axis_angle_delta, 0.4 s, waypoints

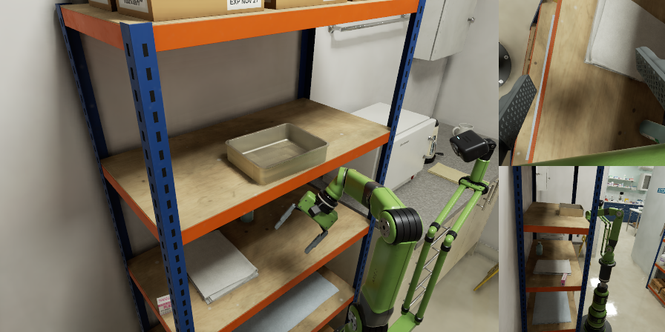R 276 3 1170, 28 54 -80, 76 38 52, 104. Camera -253 595 1875, 67 -54 -50, -63 -78 -1

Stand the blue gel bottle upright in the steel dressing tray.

position: 10.4 -4.6 -4.6; rotation: 0.62 0.10 -0.78 39.5
